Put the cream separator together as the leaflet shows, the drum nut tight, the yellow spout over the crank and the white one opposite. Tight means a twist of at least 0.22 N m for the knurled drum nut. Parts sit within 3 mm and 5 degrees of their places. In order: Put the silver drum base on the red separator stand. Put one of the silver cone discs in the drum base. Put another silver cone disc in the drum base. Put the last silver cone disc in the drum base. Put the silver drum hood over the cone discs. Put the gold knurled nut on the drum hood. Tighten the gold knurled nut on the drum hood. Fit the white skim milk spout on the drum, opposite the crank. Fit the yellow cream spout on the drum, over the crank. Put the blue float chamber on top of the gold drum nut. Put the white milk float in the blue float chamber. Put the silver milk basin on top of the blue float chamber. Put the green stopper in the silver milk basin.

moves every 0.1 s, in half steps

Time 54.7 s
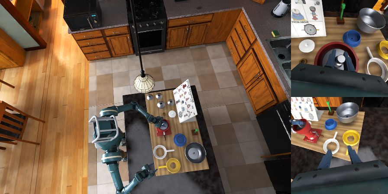C566 R494920260560570539555500416049e417933206 L524947364569571486480501402023e439941420

hold
hold
L500502500500500500521
hold
hold
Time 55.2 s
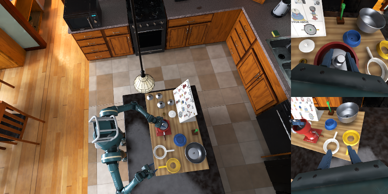C566 R494920260560570539555500416049e416933206 L524947364570571486480501402043e439941420

hold
hold
hold
L489472501
L480442505
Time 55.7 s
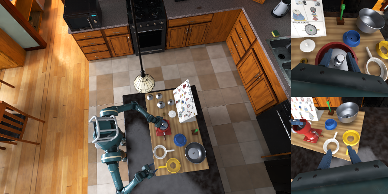C566 R494921260559570539555500416049e416933206 L523943364570571486480501402044e439941420

L471416509
L464410519e514466508
L460438549500494500500
L459478580500488500504
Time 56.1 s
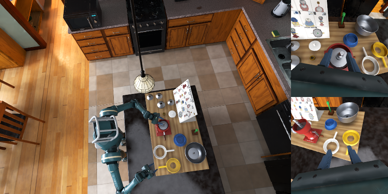C566 R494921260560570539555500416049e416933206 L515929371570570488482501402044e440935423

L458514598500484500500
L460532601500484500500
L462540601500484500500
L463540598501486498500
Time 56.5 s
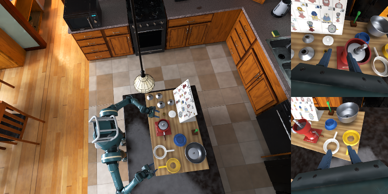C566 R494920260560570539555500416049e416933206 L506935392571570496494500400048e427939437

L463542598502486499500
L460542599502484501500
L460540599500484500500
L460540599501484498500
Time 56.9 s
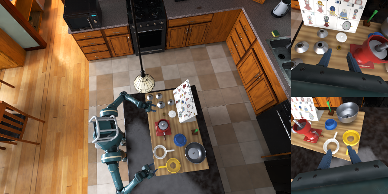C566 R494920260560570539555500416049e416933206 L498943412572569504504501400048e408940450

L462540600501484498500
L462540600500484500504e402476539
L460542599500484500500
L460544601500484500500
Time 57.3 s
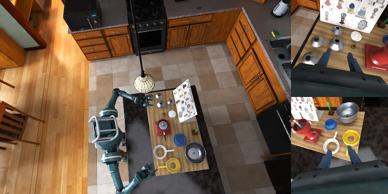C566 R494920260560570539555500416049e416933206 L489952433572569512516501401052e387934458

L460542601501484498500
L460540599501484498500e428408528
L468532578500488500500e450400524
L475524560500492500500e472422513
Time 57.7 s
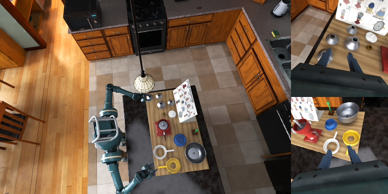C566 R494920260560570539555500416049e416933206 L482959451571568519525501403052e372917464

L480520549500492500500e475478501
L480522549500492500500e467532491
L478522550500492500500e464550486
L479520546502492501500
